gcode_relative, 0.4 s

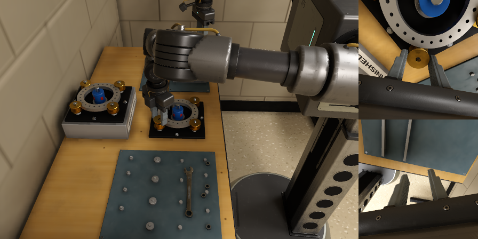R 410 -383 160, 0 0 -100, 50 -87 0, 36. L 537 35 57, 1 0 -100, -75 66 0, 39. Base. Camera 399 752 727, 7 -73 -68, -100 -10 0

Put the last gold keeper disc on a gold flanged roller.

T2 G91 G1 X-0.2 Y-0.2 Z-5.2 A0.0 B0.0 C0.0 S28.9
